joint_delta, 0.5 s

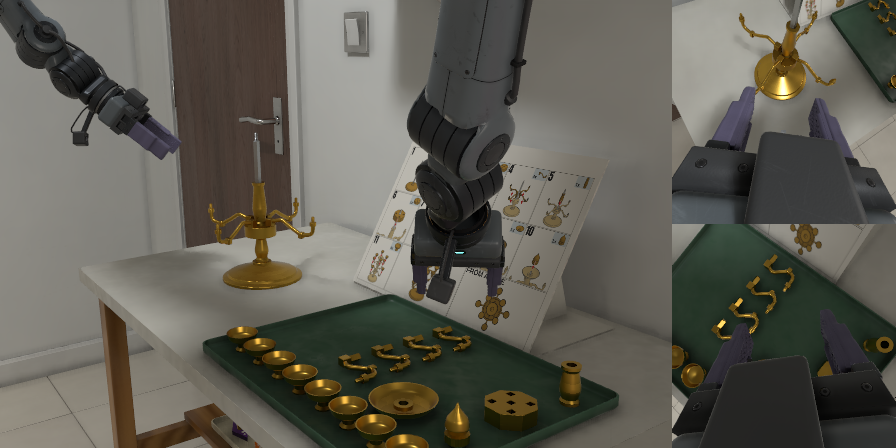R joints -19 71 -55 101 15 -1 45, 260 -355 146, 56 37 -75, 55 -84 0, 75. L joints 8 83 -72 111 7 11 44, 317 316 248, 47 -61 -64, -79 -61 0, 60. Torso joints 702. Base. Camera -497 -855 450, 71 66 -25, 67 -74 -2

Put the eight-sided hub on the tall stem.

R508466474329529630540500 L500501500501500500500500 B500500500
